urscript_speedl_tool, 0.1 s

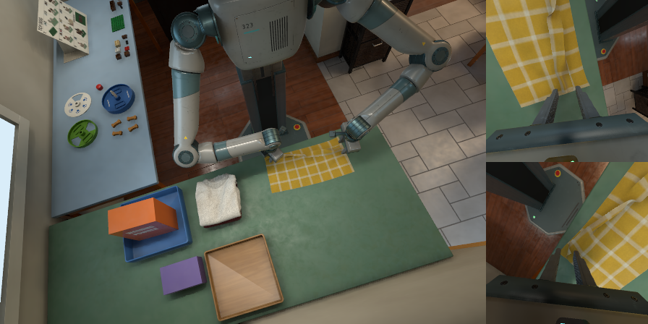R -67 1215 521, -10 99 12, 64 16 -75, 32. L 287 1215 551, -2 99 15, -13 -15 98, 44. Base. Camera 1244, -15 91 38, 99 16 0

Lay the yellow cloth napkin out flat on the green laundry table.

speedl(in_tool([0.004, 0.000, 0.024, 0.00, 0.00, 0.00]), a=5) # right
rq_move(192) # right
speedl(in_tool([0.007, 0.009, 0.009, 0.00, 0.00, 0.00]), a=5) # left
rq_move(167) # left
set_base([0.000, 0.000, 0.00])
